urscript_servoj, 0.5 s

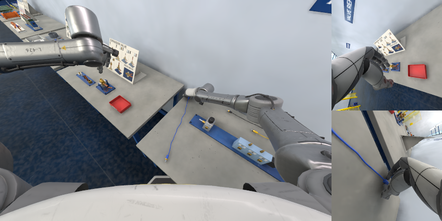R joints 56 38 -81 65 69 -17 -30, 790 -200 6, 40 -15 -90, 37 93 1, 7, tips 17 34 122, 18 68 123, 7 47 80, -11 43 72. L joints 77 72 -69 129 53 -96 64, 619 303 407, 0 42 -91, -100 0 0, 42, tips 14 -22 134, 25 -80 136, 6 -80 135, -11 -81 131. Torso joints 843. Base. Head 0 53. Camera 130 1 713, 60 0 -80, 0 -100 0
servoj([0.9742, 0.6553, -1.4179, 1.1389, 1.2073, -0.3043, -0.5264]) # right
rq_move(237) # right
set_thumb([0.017, 0.034, 0.122]) # right
set_index([0.018, 0.068, 0.123]) # right
set_middle([0.007, 0.047, 0.080]) # right
set_ring([-0.011, 0.043, 0.072]) # right
servoj([1.3513, 1.2501, -1.2007, 2.2462, 0.9321, -1.6744, 1.1142]) # left
rq_move(151) # left
set_thumb([0.014, -0.022, 0.134]) # left
set_index([0.025, -0.080, 0.136]) # left
set_middle([0.006, -0.080, 0.135]) # left
set_ring([-0.011, -0.081, 0.131]) # left
set_torso([0.843])
set_base([0.000, 0.000, 0.0000])
set_head([-0.0004, 0.9292])

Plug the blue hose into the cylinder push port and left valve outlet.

servoj([0.9745, 0.6536, -1.4206, 1.1353, 1.2117, -0.3052, -0.5309]) # right
rq_move(255) # right
set_thumb([0.018, 0.039, 0.122]) # right
set_index([0.018, 0.066, 0.124]) # right
set_middle([0.007, 0.047, 0.081]) # right
set_ring([-0.010, 0.043, 0.071]) # right
servoj([1.3517, 1.2492, -1.2008, 2.2447, 0.9322, -1.6743, 1.1134]) # left
rq_move(150) # left
set_index([0.024, -0.080, 0.136]) # left
set_base([0.000, 0.000, 0.0004])
